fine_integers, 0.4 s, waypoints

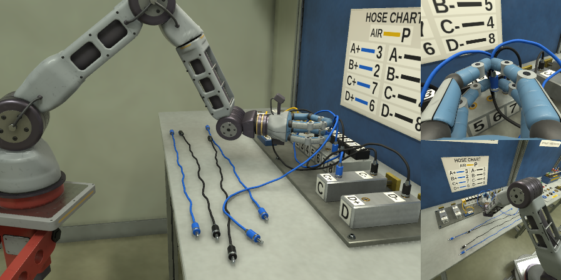R 519 -735 118, -7 -100 1, -99 7 -8, 0, tips 19 -5 147, 18 5 148, -18 18 146, -18 -7 147. Base. Camera -469 -620 402, 93 18 -32, 19 -98 0
51941,-73546,11790,11084,-12910,12193,0,1872,-488,14727,1842,540,14769,-1842,1819,14627,-1842,-707,14717,0,0,0

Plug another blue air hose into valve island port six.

50427,-72327,11998,12295,-12189,13355,0,1867,904,13999,1842,-1582,13641,-1842,35,13901,-1842,1269,13706,3,3,0
